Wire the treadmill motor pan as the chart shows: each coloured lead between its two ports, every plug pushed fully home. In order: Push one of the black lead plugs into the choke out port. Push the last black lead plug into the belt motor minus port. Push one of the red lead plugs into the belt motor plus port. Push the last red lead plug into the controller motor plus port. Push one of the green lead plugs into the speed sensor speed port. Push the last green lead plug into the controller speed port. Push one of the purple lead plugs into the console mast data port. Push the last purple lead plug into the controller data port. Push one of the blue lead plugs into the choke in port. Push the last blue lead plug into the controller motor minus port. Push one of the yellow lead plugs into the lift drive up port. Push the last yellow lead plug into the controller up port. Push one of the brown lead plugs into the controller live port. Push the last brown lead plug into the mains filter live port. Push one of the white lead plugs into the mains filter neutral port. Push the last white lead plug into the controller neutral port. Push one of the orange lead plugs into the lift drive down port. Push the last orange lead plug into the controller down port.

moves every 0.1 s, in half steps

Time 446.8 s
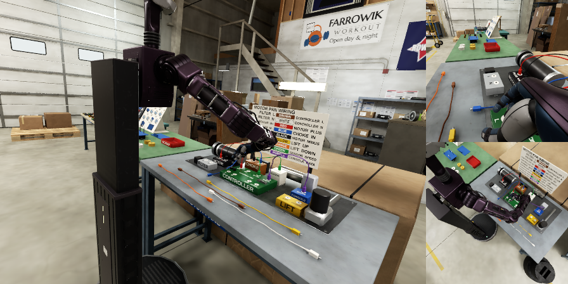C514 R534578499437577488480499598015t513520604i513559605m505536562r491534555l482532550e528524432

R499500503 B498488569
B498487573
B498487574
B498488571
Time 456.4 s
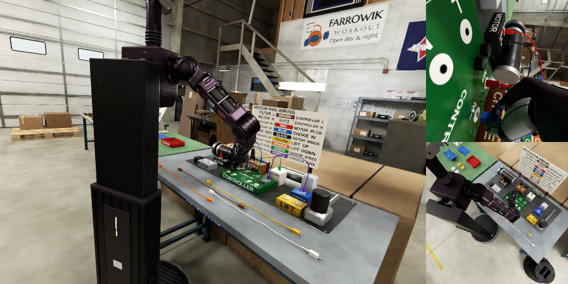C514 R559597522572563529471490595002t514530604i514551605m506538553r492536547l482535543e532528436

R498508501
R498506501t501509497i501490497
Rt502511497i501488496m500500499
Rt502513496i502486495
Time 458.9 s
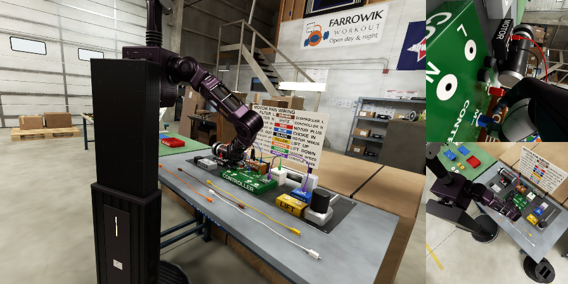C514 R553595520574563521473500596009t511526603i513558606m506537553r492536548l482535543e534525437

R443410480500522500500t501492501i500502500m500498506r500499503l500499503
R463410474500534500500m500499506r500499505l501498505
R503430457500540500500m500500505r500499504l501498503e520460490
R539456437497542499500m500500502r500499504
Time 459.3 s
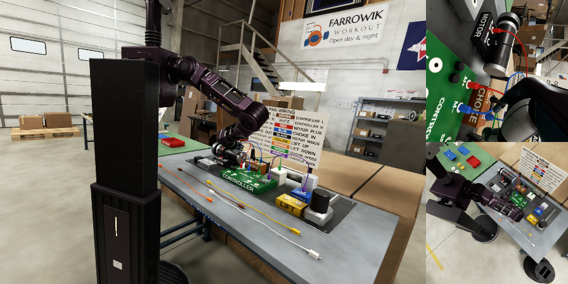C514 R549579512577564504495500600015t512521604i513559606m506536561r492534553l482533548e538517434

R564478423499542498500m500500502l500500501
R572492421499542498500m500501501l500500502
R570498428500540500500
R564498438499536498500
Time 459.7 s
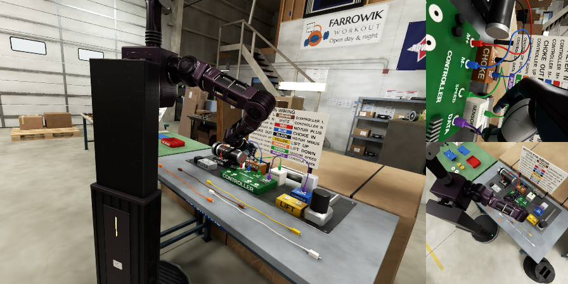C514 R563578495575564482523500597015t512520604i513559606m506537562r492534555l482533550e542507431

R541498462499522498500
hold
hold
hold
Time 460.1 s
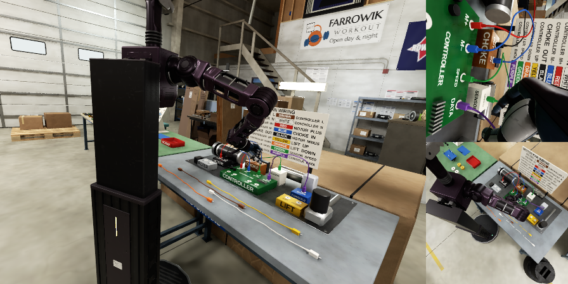C514 R566578492574564477529500596015t512520604i513559606m506537562r492534555l482533550e543504431

hold
hold
B500499497
B499498486
B499495471
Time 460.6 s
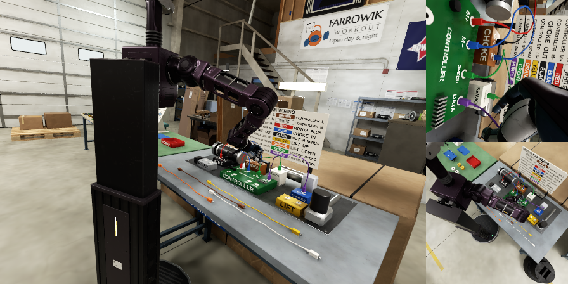C514 R567578489573564475532500595015t512520604i513559606m506537562r492534555l482533550e543504429

B498493457
B498491444
B497489435
B497488428
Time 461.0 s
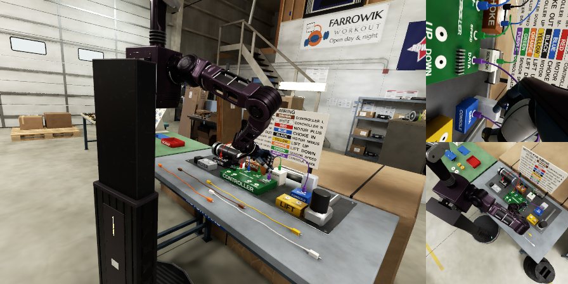C514 R573578462568564464547500588015t512520604i513559606m506537562r492534555l482533550e540504410

B496488426
B497488426
B497488430
B497490438
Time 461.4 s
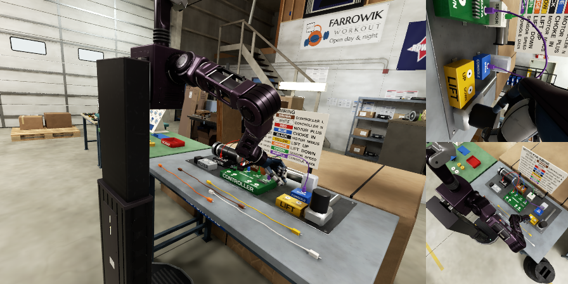C514 R574578429559564450565500576015t512520604i513559606m506537562r492534555l482533550e530504385

B497492448
B499494462
B499496476
hold
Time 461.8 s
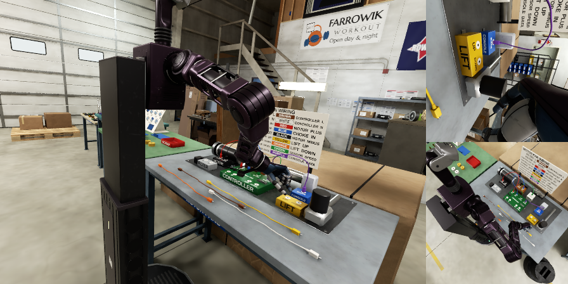C514 R572578414554564445572500570015t512520604i513559606m506537562r492534555l482533550e523504372

hold
hold
hold
hold
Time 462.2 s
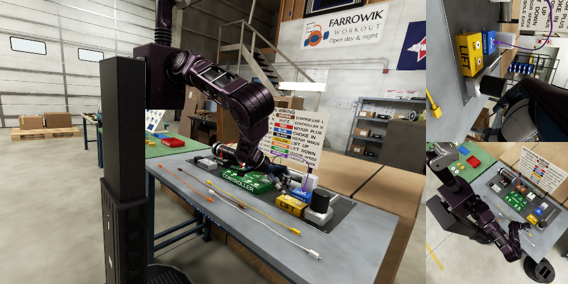C514 R572578414554564445572500570015t512520604i513559606m506537562r492534555l482533550e523504372

R513526494
R525556486500502500500
R531578480
R529586480500502500500
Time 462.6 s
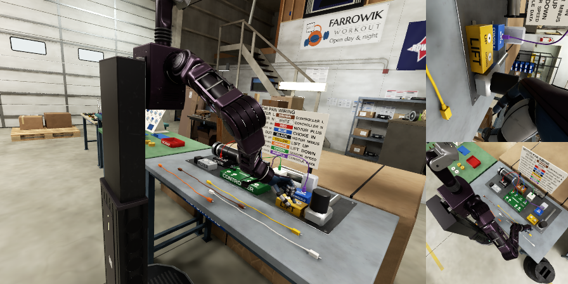C514 R577589411553564444573500569015t512520604i513559606m506537562r492534555l482533550e519512373

R526592483
R522590485500502500500
R515576489
R508558493
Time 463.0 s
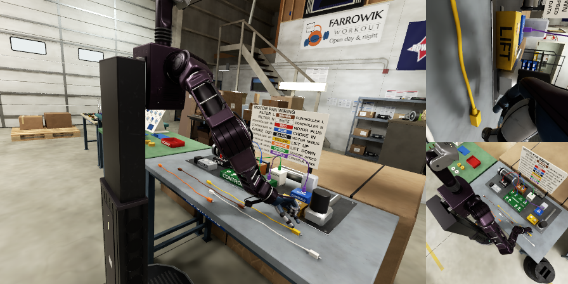C514 R582606408552564443574500568015t512520604i513559606m506537562r492534555l482533550e514527380

R505542494
R503530497
R502516499
hold
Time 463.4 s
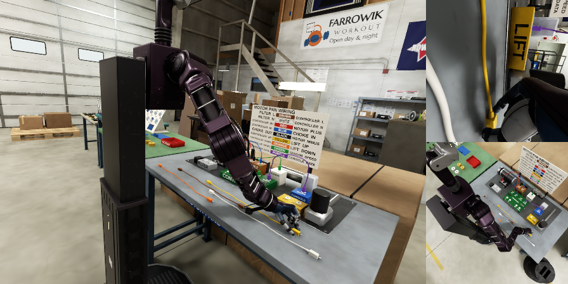C514 R583611407552564443573500568015t512520604i513559606m506537562r492534555l482533550e512532383

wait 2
Rt500505500i500493499
hold
Ri500494500
Rt500504500i500496500
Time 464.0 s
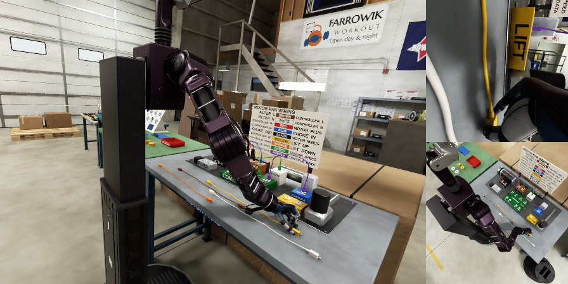C514 R582611407552564443573500568008t512525604i513553605m506537562r492534555l482533550e512532383

Rt500504500i500496500
Rt500504500i501494500
Rt500504500
Rt501503499i501496499
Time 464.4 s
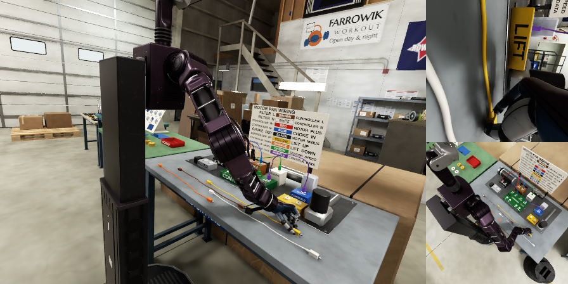C514 R582611407552564443573500568004t512527605i513550606m506537562r492534555l482533550e512532383

Rt501509497i501491496m500500498r500500499l500500498
Rt501514495i502486494m500500497r500500497
Rt501510497i502491497
Rt501505498i501495498m500500497l501500498
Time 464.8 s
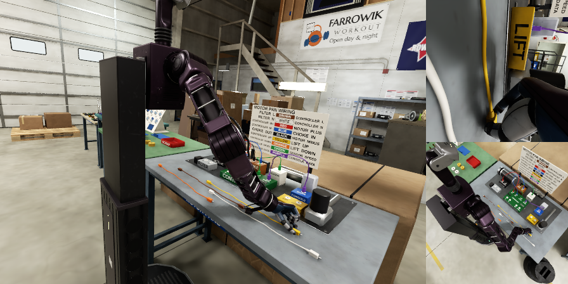C514 R582611407552564443573500568003t513528604i513549605m506537559r492534552l482533548e512532383

Rm500500497r500500498
Rt501506498i501494498r500500498l500500498
Rt500506499i500495499m500500497l500500498
Rr499501498
Ri501495498l500501499
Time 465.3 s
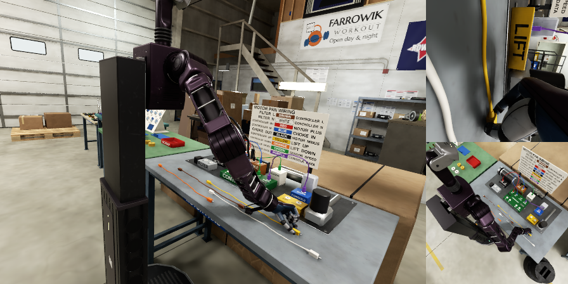C514 R582611407552564443573500568003t513528604i513549606m506537556r492534550l482533546e512532383

hold
hold
R499478503503500501500t501507498i501492498r500501499l500501499
R499456504508502504500t501508497m500500499e519458473
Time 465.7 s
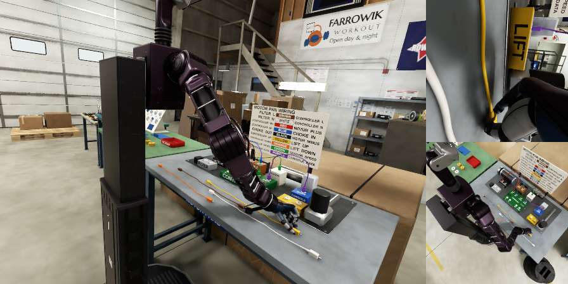C514 R582610407552564444573500568003t512528604i513550605m506537555r491535549l482534545e513531382

R500450508517504514500t501509497i501491497m500501498r500501498l500501498
R500460513524504522500t501511497i502489496
R501464516529506525500t501512496i502487495r500501499
R500464521529508526500t501508497i501492497r500501499
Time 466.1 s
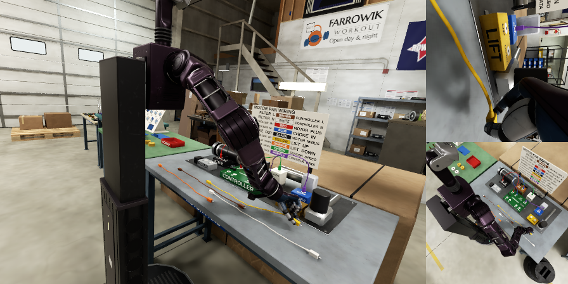C514 R582602409542578453576499565003t512528604i513549605m506538553r491536547l482535543e518519377

R498464526529510526500
R497464530531512524500t501509497i501491497m500500499
R496466533531512524500t501509498i501492498
R492466536531512524500
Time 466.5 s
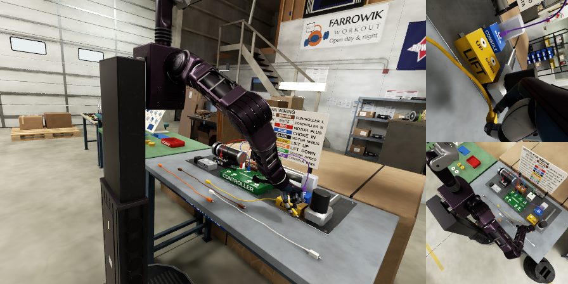C514 R581596415524592469581499559003t512528604i513549605m506538553r492536547l482535543e523509375

R494466540532514521500i502490497
R492470540531514520500i501491497
R492470542531514520500
R492470542531516520500
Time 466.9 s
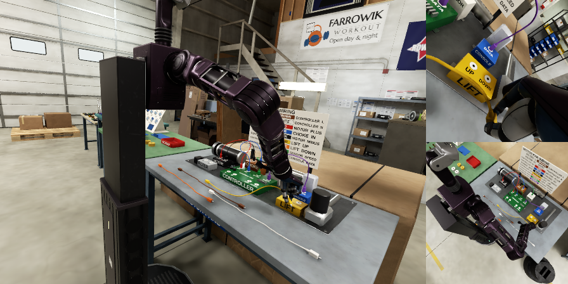C514 R579590424508599488586499551003t512528604i513549606m506538552r492536547l482535543e527503375

R495468544533516519500
R499470544533516517500
R504470547534516515500
R509474548534518515500
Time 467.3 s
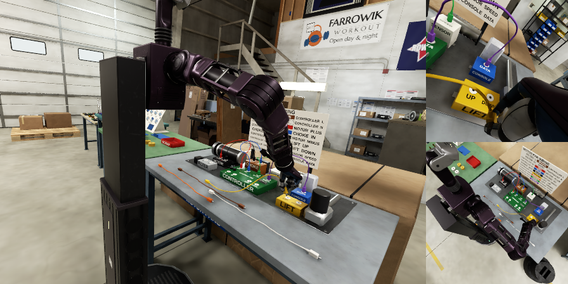C514 R579584433496599511592499540003t512528604i513549606m506538552r492536547l482535543e528500375

R514476546534518515500
R522480543533518513500
R530486541535518510500
R535494537534520508500
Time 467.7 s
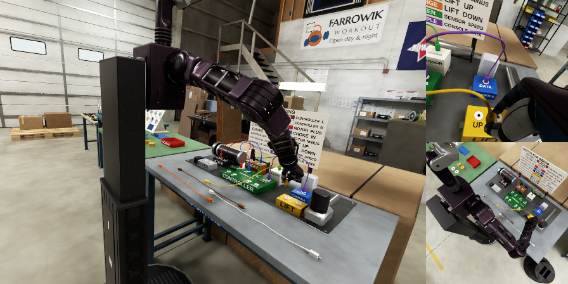C514 R583580443490593536596500528003t512528604i513549606m506538552r492536547l482535543e529503377

R538504534534520508500
R537516530533520506500
R528536523529518506500
R515554514524514503500t502511497i502490496
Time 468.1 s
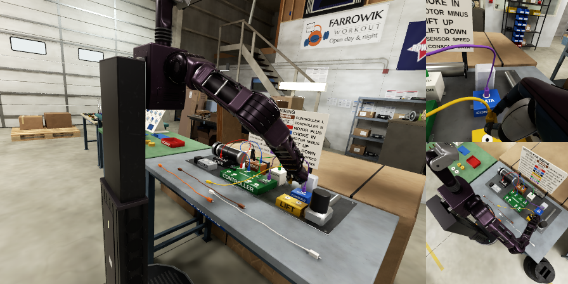C514 R590583449491582557599500515003t512528604i513549606m506538552r492536547l482535543e530512382

R506560506515508502500t502513496i502488495
R501556504t503515495i503486494
R501534502t503516494i503484494
Rt503518493i503483493
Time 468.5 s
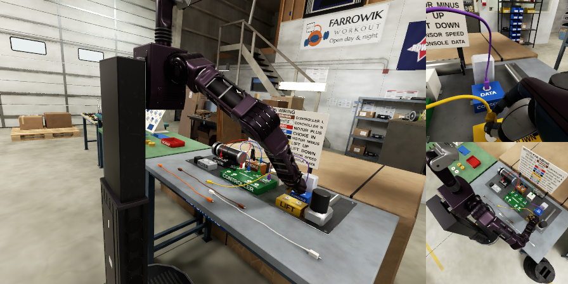C514 R592593451493577563599500511003t513528604i515549605m506538552r492536547l482535543e533516388

Rt502516494i501484494
Rt502510497i500490496
Rt502507498i501492497
hold
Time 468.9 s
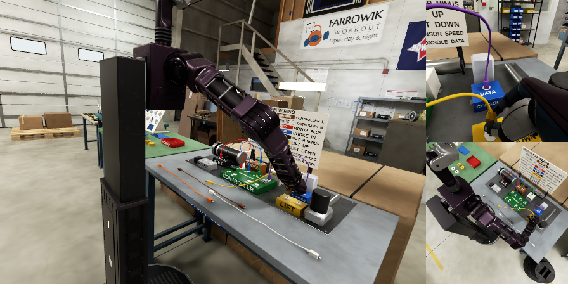C514 R592593450493578563599500511003t513529604i513549605m506538552r492536547l482535543e533516388

Ri501491497
hold
R494498502
hold
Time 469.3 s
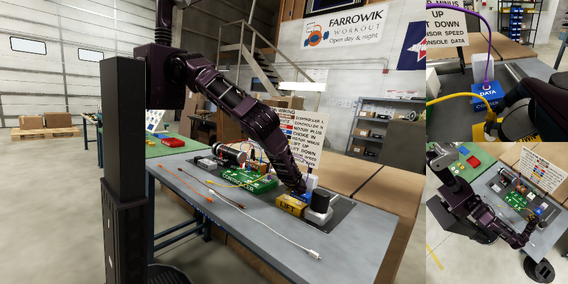C514 R592593450493578563599500511003t513528604i513549605m506538552r492536547l482535543e533516388

hold
hold
hold
R497500503499500498500
R498502507501500491500
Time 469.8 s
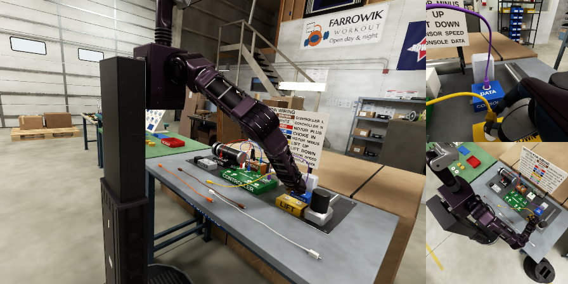C514 R591593450493578563599499511003t513528604i513549605m506538552r492536547l482535543e532517388

R495508506502500487500
R495510504503500482500
R495512504503502482500
R497512503501502489500
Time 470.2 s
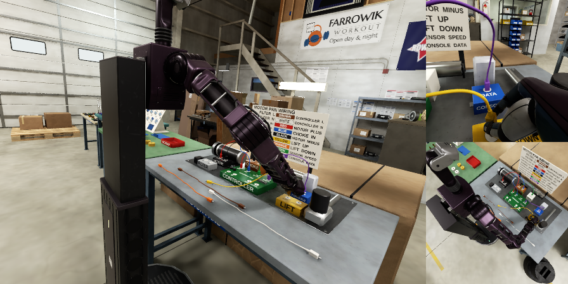C514 R591595451502577564599489511003t514528604i513549605m506538552r492536547l482535543e526524388

R497512503
R499510503499500498500t500508497
R497510503
R498508501
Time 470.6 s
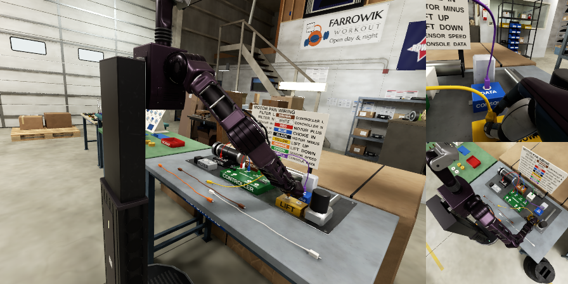C514 R591598451503577564598487511003t514528604i513549605m506538552r492536547l482535543e525527389

R498508501
R498506501t500510497i502490496
Rt499512496i502488495
Rt499514495i502486494
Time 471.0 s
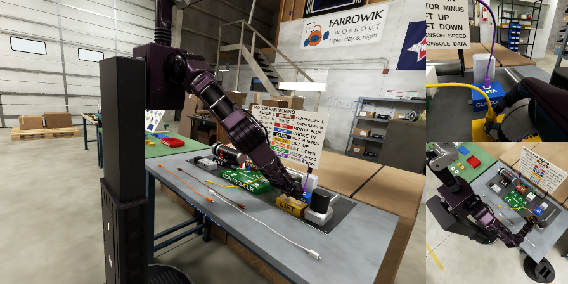C514 R591599451504577564598486511003t514528604i513549605m506538552r492536547l482535543e526527390

Rt500516495i503484494
Rt499518494i503483493
R498506501t500521491i504479490
R498510501t500522491i503478489
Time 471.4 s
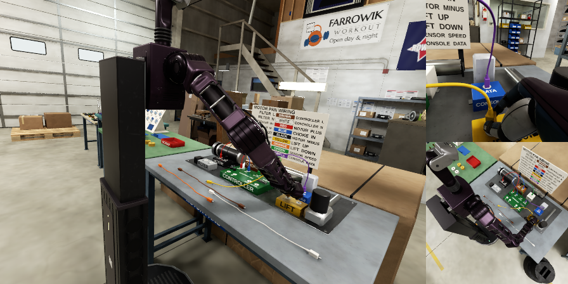C514 R591599451504577564598486511002t514529604i513549605m506538552r492536547l482535543e526527390

R497512499
R497514499
R497516499
R498518501
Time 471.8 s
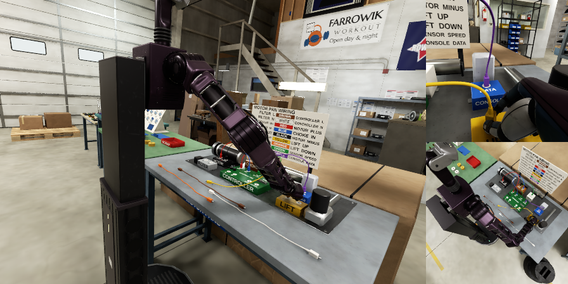C514 R591600451504576564598486511002t515529604i514549605m506538552r492536547l482535543e527526391

R496520501
R496518501
R496516501
Rt497521491
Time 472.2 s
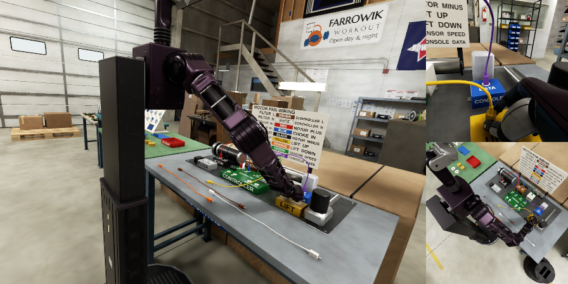C514 R591601450504576565598486511001t516530604i514549605m506538552r492536547l482535543e527527392

hold
hold
R497512505497498516500t498510497i501488496
R499506503496498528500t501500500i500499500
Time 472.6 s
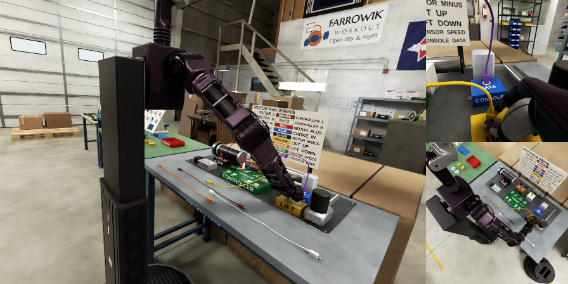C514 R591601451499577564599491511002t516530604i514550605m506538552r492536547l482535543e529525392

R501496489495500525500t500497500i500502500
R500482473t500496500i500503500
R493454450t499493500i500507499m500499502r500500501l500500501
R482432436t497493501i499507500m500499505r500497503l501498504
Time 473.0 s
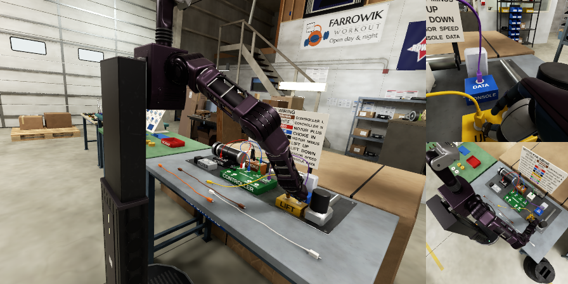C514 R591595443493577563599500511010t516524604i514555605m506538553r492536547l481535543e533516389

R459426437500498500500i499505500r500499504l500499503
R437432453500494500500m499500505r500497504l501498504
R412448479500490500500m499500505r500500505l500499503
R395464506502486499500l501499503
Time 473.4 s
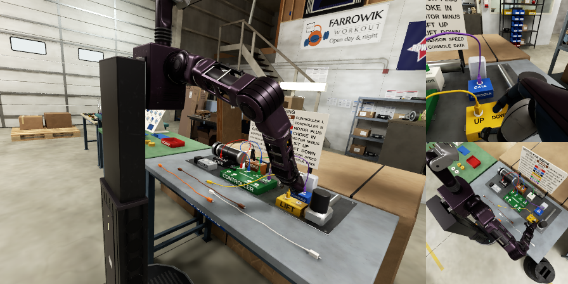C514 R578583435491578562599500515015t513520605i513558605m505537560r492533553l482533548e529501375

R388478524502482499500m500500502
R388488537500478500500m500500502r500500502l500500501
R388496545501472502500l500500501
R390502551501468502500
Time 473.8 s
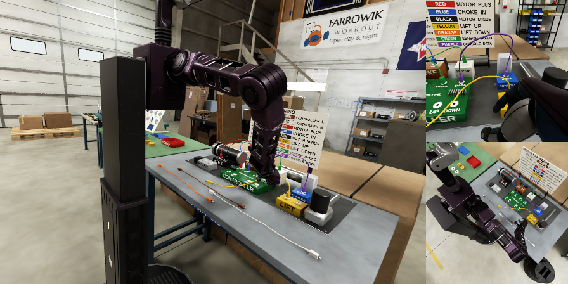C514 R556581442481577560595500531015t513520605i513558605m505537562r492534555l482533550e529493373

R403506560500466500500
R415510571500462500500
R433514580503460501500
R445518584501460502500
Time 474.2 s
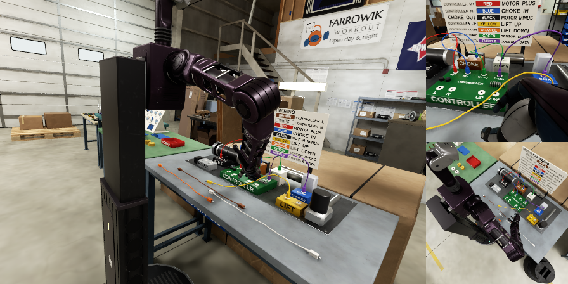C514 R539584455466577554584499555015t513520605i513558605m505537562r492534556l482533550e526501374

R458518587500462500500t499500500
R462516587500460500500
R467516584500460500500
R471514576500460500500e536534560
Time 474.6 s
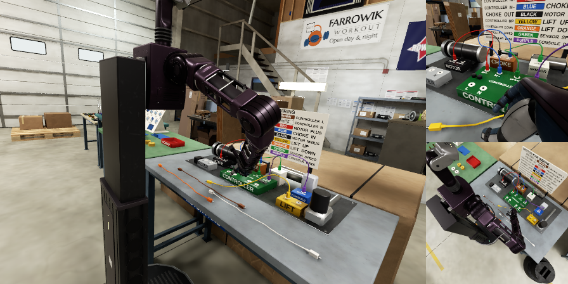C514 R532588471452577542566499575015t513520605i513558605m505537562r492534556l482533550e531511383

R474514571500462500500e527536559
R473512569500460500500e520540559
R474514565498462501500
R478512557500466500500
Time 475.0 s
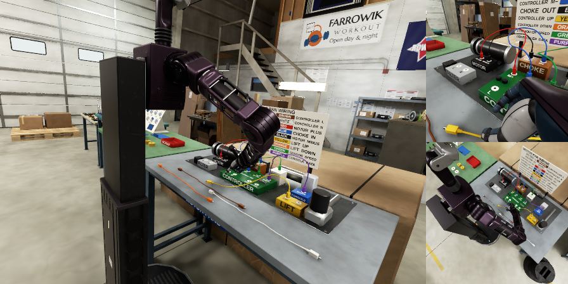C514 R527591484442577528543500590015t512520605i513558605m505537562r492534556l482533550e536519395

R484506536499478498500
hold
R496498501500498500500
hold
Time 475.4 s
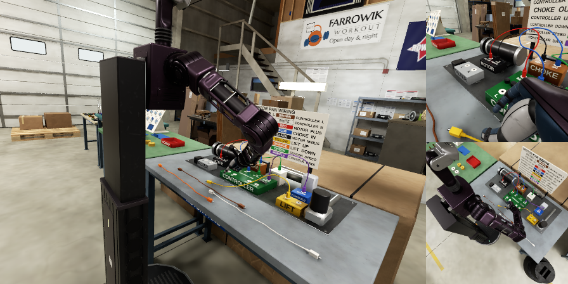C514 R525591487441577524536499593015t512520605i513558605m505537562r492534556l482533550e537522400

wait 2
R499500503
hold
R501502502
hold
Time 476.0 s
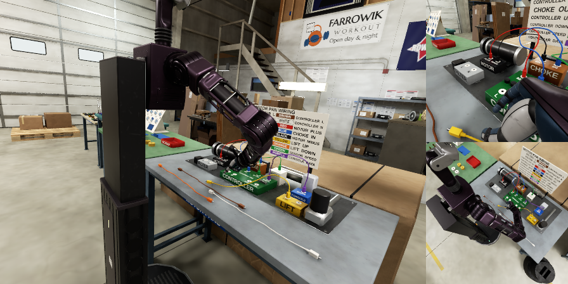C514 R525591487441577524536499593015t512520605i513558605m505537562r492534556l482533550e536523400

hold
hold
R472520511500498500500
R445542519501496502500
